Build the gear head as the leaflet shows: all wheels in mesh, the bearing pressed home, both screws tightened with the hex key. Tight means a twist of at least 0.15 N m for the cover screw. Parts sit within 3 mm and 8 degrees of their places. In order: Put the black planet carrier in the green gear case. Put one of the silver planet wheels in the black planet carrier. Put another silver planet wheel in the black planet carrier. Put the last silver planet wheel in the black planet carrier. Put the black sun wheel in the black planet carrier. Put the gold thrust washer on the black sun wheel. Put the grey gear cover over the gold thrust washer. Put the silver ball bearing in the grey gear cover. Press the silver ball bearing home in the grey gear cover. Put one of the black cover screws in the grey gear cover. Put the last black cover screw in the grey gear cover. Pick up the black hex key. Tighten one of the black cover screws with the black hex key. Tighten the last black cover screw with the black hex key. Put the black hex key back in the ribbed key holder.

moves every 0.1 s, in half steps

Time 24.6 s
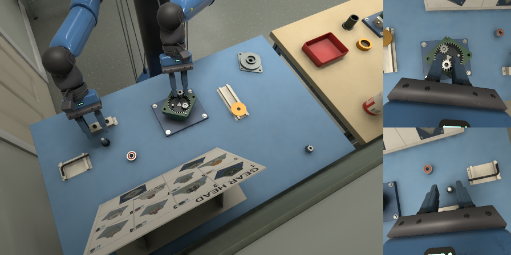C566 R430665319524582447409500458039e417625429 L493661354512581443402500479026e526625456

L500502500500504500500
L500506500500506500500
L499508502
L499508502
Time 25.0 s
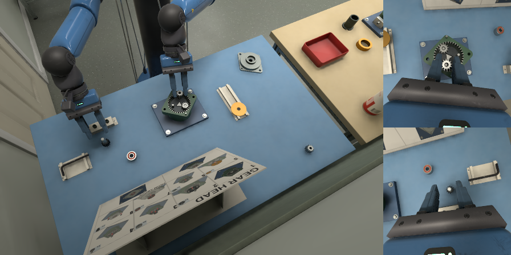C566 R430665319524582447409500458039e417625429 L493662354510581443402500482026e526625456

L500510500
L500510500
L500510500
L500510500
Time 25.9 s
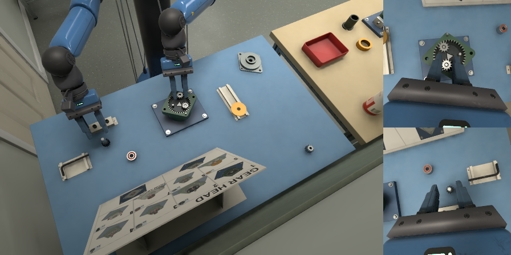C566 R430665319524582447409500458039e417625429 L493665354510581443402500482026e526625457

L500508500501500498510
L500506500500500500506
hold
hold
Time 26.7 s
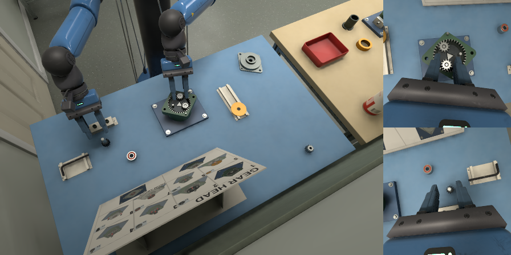C566 R430665319524582447409500458039e417625429 L493665354510581443402500482032e526625457

L516460494500498500513
L547466484501494498500
L577482473500488500500
L593490467500486500500
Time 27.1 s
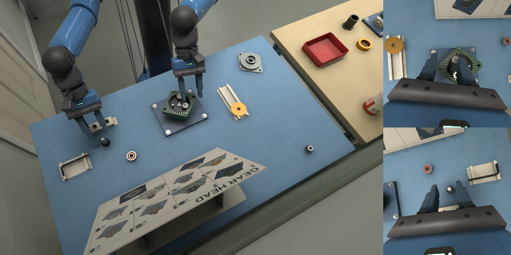C566 R430665319524581447409500458039e417625429 L506659349514581444403500476045e525625456

L599490466500488500500
L599490466498488499500
L599492466498486499500
L599494466498486499500
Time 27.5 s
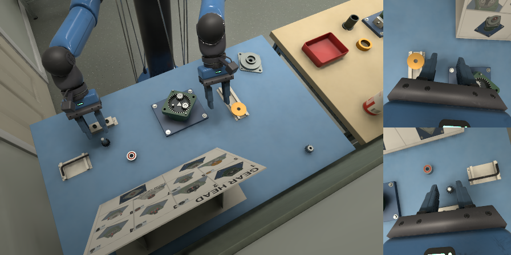C566 R430665319524581447409500458039e417625429 L527658342519581445406499467045e523625453

L600494464498486499500
L599496466499486497500
L599498466499486497500
L600500464498486499500
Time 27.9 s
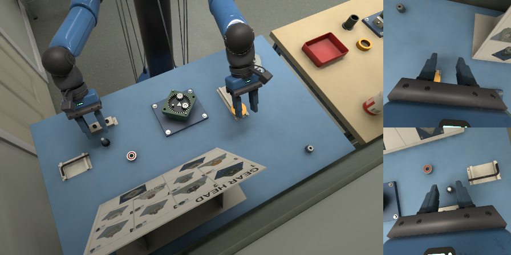C566 R430665319524581447409500458039e417625429 L549657334525581447410500457045e523625444

L600504464498486499500
L599510466500486500500
L599514466500484500500
L597518467499484497500
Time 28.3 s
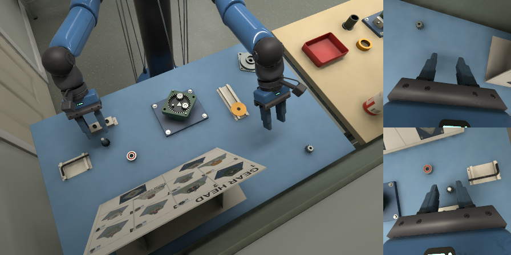C566 R430665319524581447409500458039e417625429 L571660326531581450415500447045e528624432

L597522467499486497500
L595528468498486499500
L593530467498486499500
L589532469498486499500
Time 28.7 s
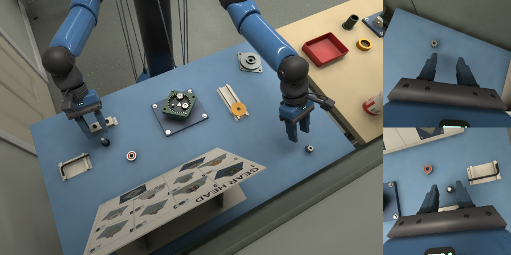C566 R430665319524581447409500458039e417625429 L592666319536580453421500439045e536620421

L586532469500488500500
L570530475500490500500
L551522482499492497500
L526512491
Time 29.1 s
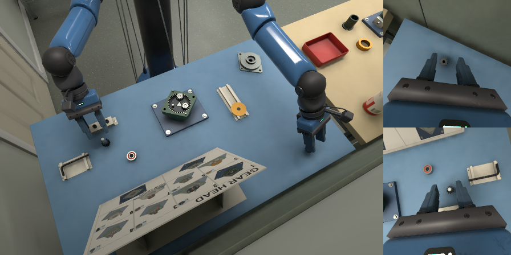C566 R430665319524582447409500458039e417625429 L606672314540580455425500434045e544613410

L507502497500498500500
L500498500
hold
hold
hold
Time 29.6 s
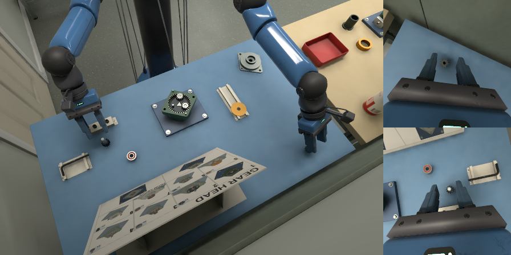C566 R430665319524581447409500458039e417625429 L607672314540580455426500433045e545613409

hold
L498502499
hold
hold
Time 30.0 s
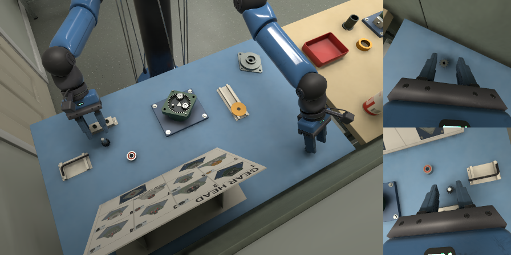C566 R430665319524582447409500458039e417625429 L606672314540580455426500433045e545612409

hold
L504510501500486500500
L510520500500474500500
L508526498498472499500
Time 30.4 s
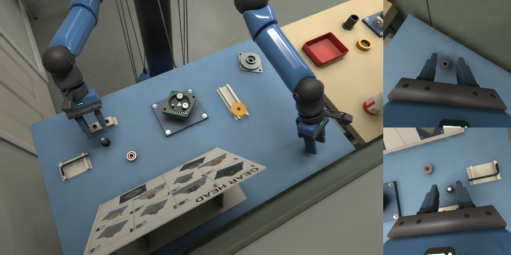C566 R430665319524581447409500458039e417625429 L608675314545580461434500425045e545611407

L507526497498474499500
L504528501500484500500
L502524501500494500500
L499516502
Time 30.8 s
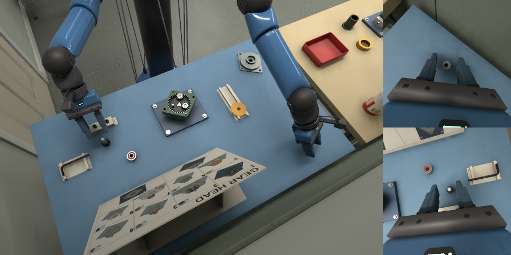C566 R430665319524582447409500458039e417625429 L609681313549580465442500418045e546608402

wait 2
L499500502500500500460
L499500502500500500460
L500498500500500500460
hold
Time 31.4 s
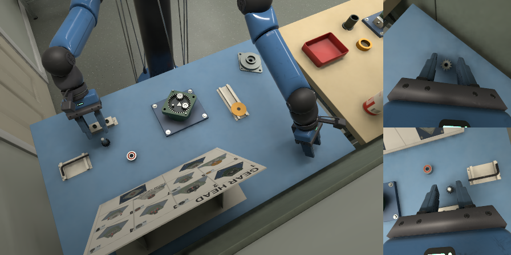C566 R430665319524582447409500458039e417625429 L608681313549580465442500418045e546608402

hold
L500500500500500500466
hold
hold
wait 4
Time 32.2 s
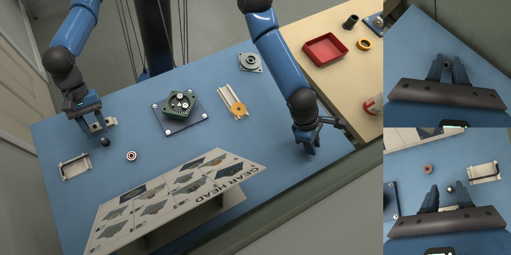C566 R430665319524582447409500458039e417625429 L608681313549580465442500418026e546608401

L492476504
L481452506500504500500
L453444512500510500500
L424444518500514500500
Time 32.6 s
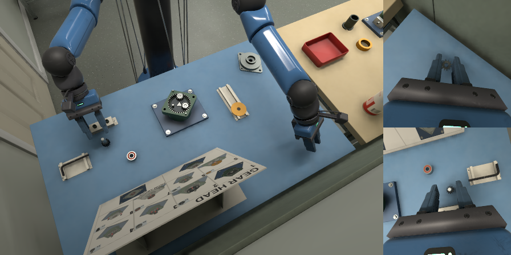C566 R430665319524582448409500458039e417625429 L603673315548580463439500420026e542613408

L409444523500518500500
L407444523500518500500
L405450522500518500500
L402458523500520500500
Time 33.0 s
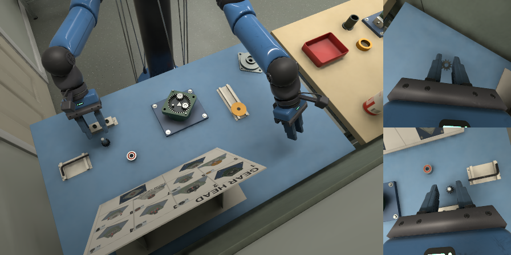C566 R430665319524582447409500458039e417625429 L583661320543580457429500429026e532620421

L398466525500520500500
L395472525500520500500
L394480527500520500500
L391486527500520500500
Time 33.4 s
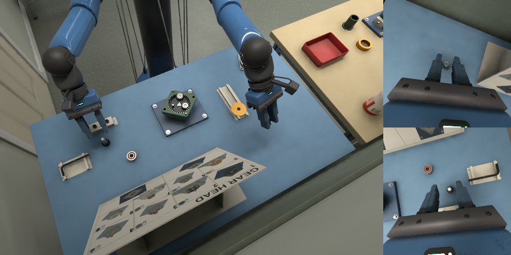C566 R430665319524582447409500458039e417625429 L560655326536580451419500441026e526624432

L390492526500518500500
L391498527500518500500
L391502527500520500500
L390504526501520503500
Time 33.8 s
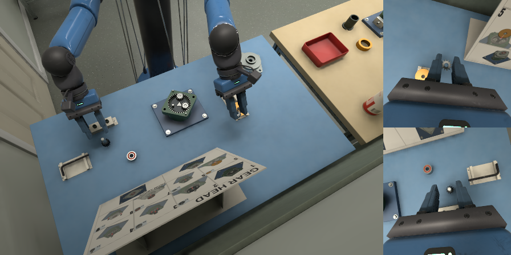C566 R430665319524582447409500458039e417625429 L536654332529579446412500453026e522625442

L390506526501518503500
L391506527500518500500
L391508527500520500500
L390510526500520500500
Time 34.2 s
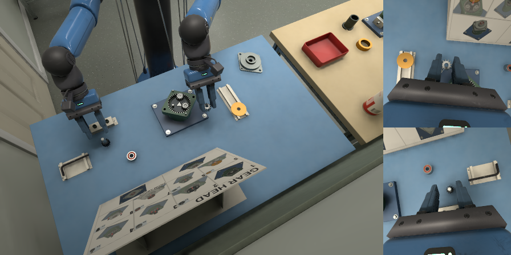C566 R430665319524582447409500458039e417625429 L513655339521579443406500466026e522625447

L391512527499520502500
L397512526501518503500
L418516521502514501500
L443518512500510500500
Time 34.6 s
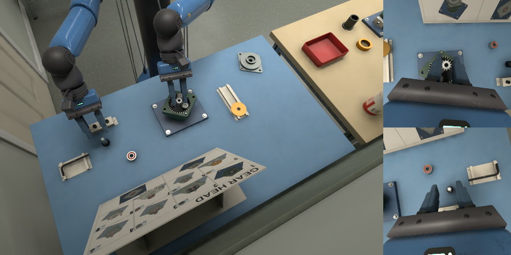C566 R430665319524582447409500458039e417625429 L491658345514580441403500478026e521625448

L471514504
hold
L499500502
hold
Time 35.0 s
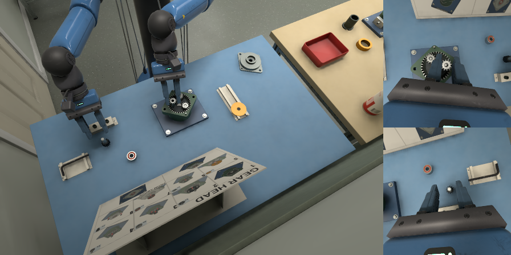C566 R430665319524582447409500458039e417625429 L488660345512580441402500480026e521625448

hold
hold
hold
L500498500
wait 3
L498502499500502500500
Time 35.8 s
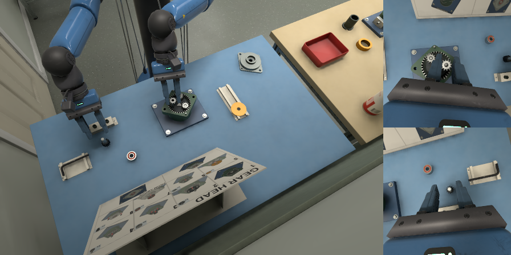C566 R430665319524582447409500458039e417625429 L488660345512579441402500480026e521625448

L499506497500504500500
L499508497
L500510500
L500510500
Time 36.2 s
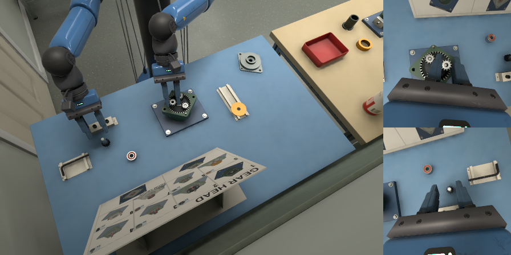C566 R430665319524582447409500458039e417625429 L487662345511580440402500481026e521625448

L500510500
L500512500
L500512500
hold
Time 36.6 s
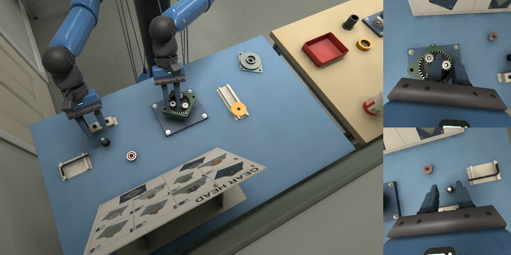C566 R430665319524582447409500458039e417625429 L487665345511580440402500481026e521625448

hold
hold
R503520492 L500504500
R505540486 L499506502
R503542488502500501500 L500504500
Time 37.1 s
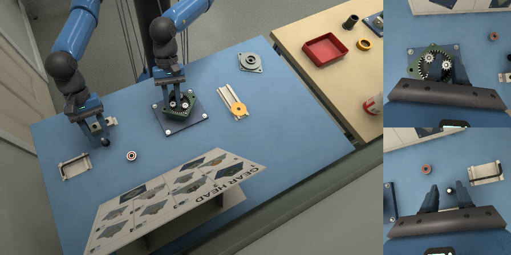C566 R431669317524582447409500458039e417625428 L487665345511579440402500481026e521625448

R501534496 L500502500
R500528500
R499526502
R500514500
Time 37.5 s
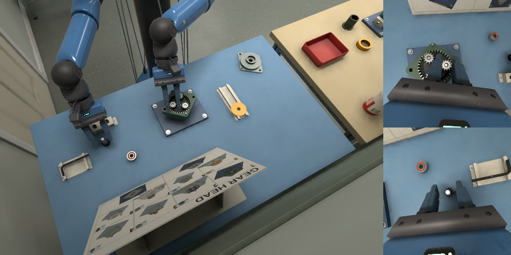C566 R431676317524582448409500458039e417625427 L487666345511580440402500482026e521625448

R500504500
hold
R500500500500500500460 L500500500500500500510
L500500500500500500506
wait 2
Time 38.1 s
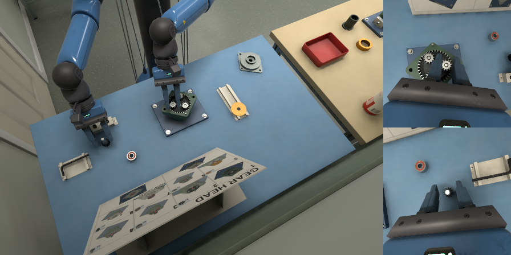C566 R431677317524582448409500458039e417625427 L487666345511580440402500482026e521625448

hold
hold
hold
hold
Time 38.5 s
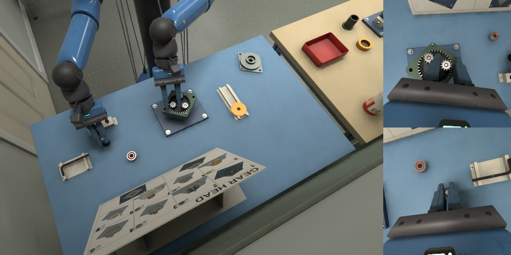C566 R431677317524582448409500458011e417625427 L487666345511579440402500482032e521625448

hold
hold
R505474503500498500500 L506478502500498500500
R514448507500492500500 L519460504500496500536
R535434519500480500500 L549470507502488501500
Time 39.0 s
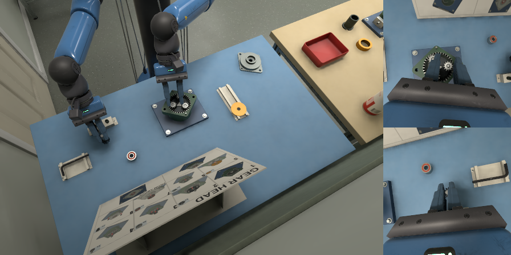C566 R433670318526582449411500454011e417625427 L491660345512580441402500479032e522625449

R557430530500470500500 L580490511502478501500
R570428536500464500500 L599500512502474501500
R578430539500462500500 L603500512503472499500
R586442544501460498500 L603504512503472499500
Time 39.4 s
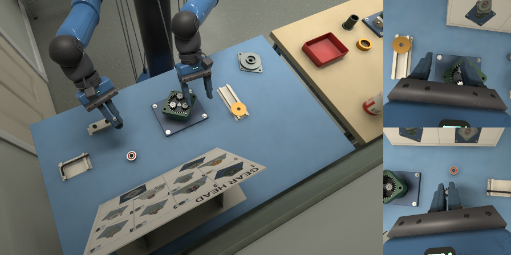C566 R449654326538582458426499432011e417625428 L512660348523581446408499460068e524625454

R591458548501458498500 L601508511500472500500
R597476549501458498500 L600518513501472498500
R600490552501460498500 L599526515503470499500
R601502555501462498500 L595536514502470501500
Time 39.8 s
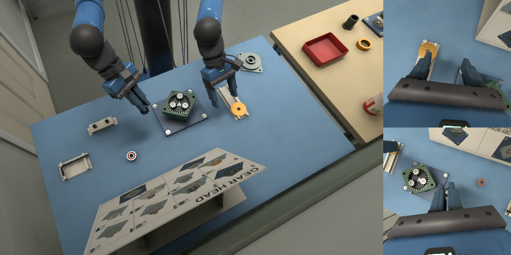C566 R470650337549582472450500413011e417625426 L534665350533582453419499441068e523625457

R599508553500462500500 L586542513500472500500
R598512552500462500500 L569538509501478498500
R591516551501462498500 L549530507501484498500
R571520539501470498500 L525518503
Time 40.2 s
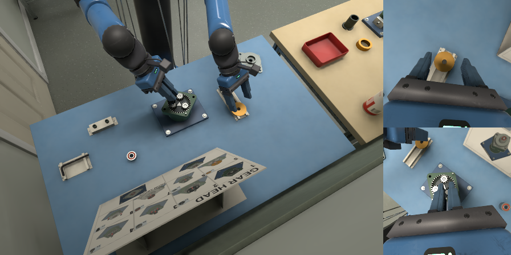C566 R490653347555582486476500403011e419625423 L548673352540582459429500430068e522625456

R547522527500482500500 L507506500500498500500
R523514516500490500500
R507504505
L499498502
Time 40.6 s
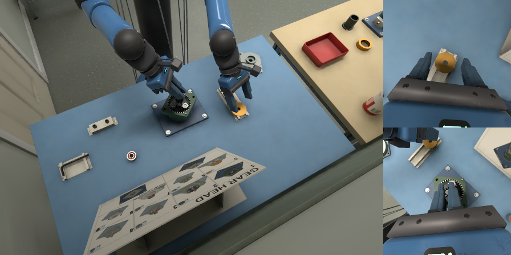C566 R495656350556582490482500402011e420625422 L548673352540582459429500430068e522625456

hold
hold
hold
R498502499500502500500
R498506499
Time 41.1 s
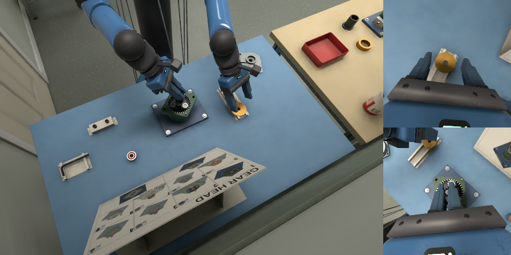C566 R495656350556582489481500402011e420625422 L548673352540582459429500430068e522625456

R498508499
R500508500
R500508500
R500508500
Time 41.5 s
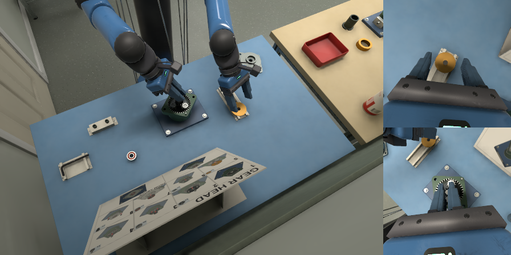C566 R495658350556582489481500402011e420625422 L548673352540582459429500430068e522625456

hold
hold
hold
R499512502 L503522495
R499522502 L508542491
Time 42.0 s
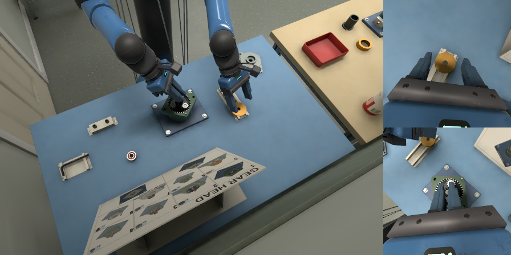C566 R495660350556582489481500402011e420625422 L548675352540582459429500430068e522625456

R500516500 L506542495
L503532499
L500516500
L500504500
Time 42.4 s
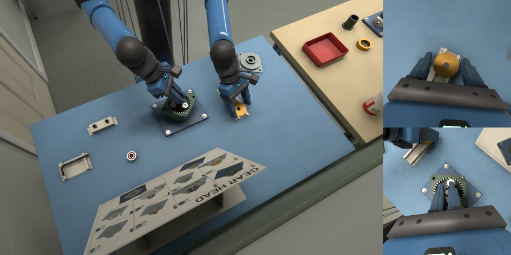C566 R495662350556582489481500402011e419625423 L549682351540582459429500430068e522625454

hold
R499500502501500498510 L499500502500498500460
R500500500501500498506 L499500502500498500460
R500500500 L500500500500500500460
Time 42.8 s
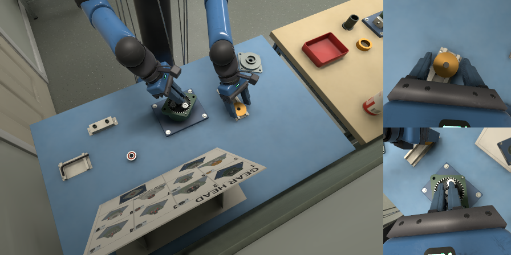C566 R495662350556582490481500402011e419625423 L549682351540582460429500429068e522625454

hold
L500500500500500500460
L500498500500500500490
L500498500500500500490
L500500500500500500490
hold
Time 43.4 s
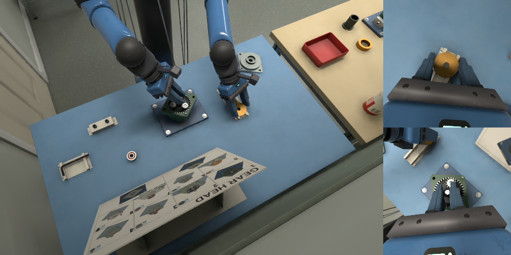C566 R495662350556582490481500402017e419625423 L549682351540582460429500429054e522625454

hold
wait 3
R500474500 L496474499500502500500
R495454494500502500533 L488446499500506500500
R472462471500510500500 L471426497500518500500
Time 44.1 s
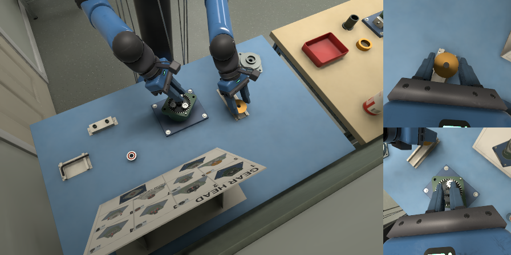C566 R493656348556582489480500402017e420625422 L547674351539582458426500432054e522625455

R450482446500518500500 L450416495500528500500
R435494429500522500500 L436412495500534500500
R425500422500524500500 L428416492500536500500
R424506419500524500500 L416432491500538500500
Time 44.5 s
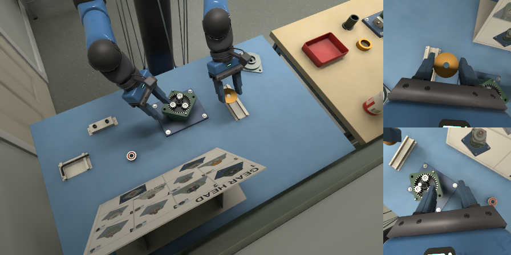C566 R478654333554582480463501407050e420625419 L532656350527582449412500453054e523625457

R426512420499526502500 L402450491500540500500
R427524423497528501500 L392474491502538501500
R430538425498528499500 L388494491502536501500
R435554432500526500500 L386510492499536502500
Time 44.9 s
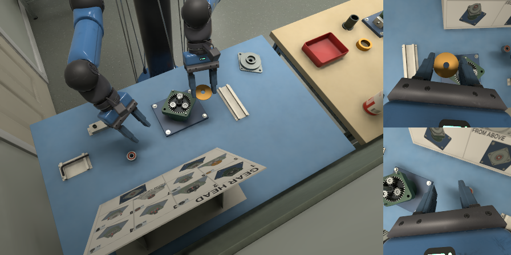C566 R463661316549581469446501416050e420625413 L509651348512582444402501480054e524625455

R443562439499526502500 L392520494499534502500
R455556452497522501500 L416524496500528500500
R467544467497516501500 L443526498500518500500
R482524483499508502500 L471516500501510503500
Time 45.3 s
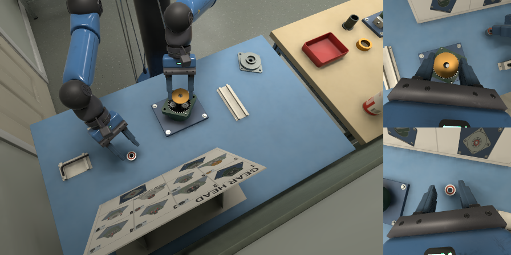C566 R454672307545581462435501424050e419624409 L493656347502582443400501497054e523625452

R495508497
L500500500
hold
hold
